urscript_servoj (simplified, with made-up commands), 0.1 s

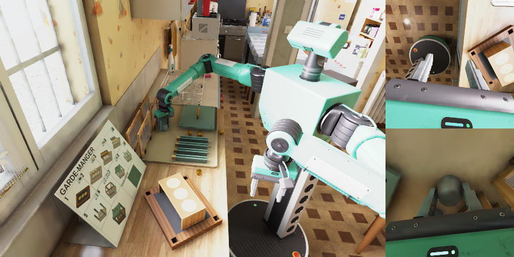R joints 72 78 -89 101 -102 75 100, 508 -526 33, 2 -7 -100, 97 26 0, 48. L joints 97 62 -77 118 -78 105 -72, 484 301 298, 0 -1 -100, 77 -64 0, 63. Torso joints 730. Base. Camera 896 623 837, -37 -74 -56, -90 43 4
right: servoj([1.2506, 1.3579, -1.5582, 1.7601, -1.7733, 1.3021, 1.7525])
right: rq_move(144)
left: servoj([1.6892, 1.0818, -1.3486, 2.0554, -1.3590, 1.8264, -1.2508])
left: rq_move(109)
set_torso([0.730])
set_base([0.000, 0.000, 0.0000])

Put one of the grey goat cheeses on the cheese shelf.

right: servoj([1.2502, 1.3566, -1.5580, 1.7595, -1.7727, 1.3030, 1.7529])
right: rq_move(151)
set_base([0.000, 0.000, 0.0003])
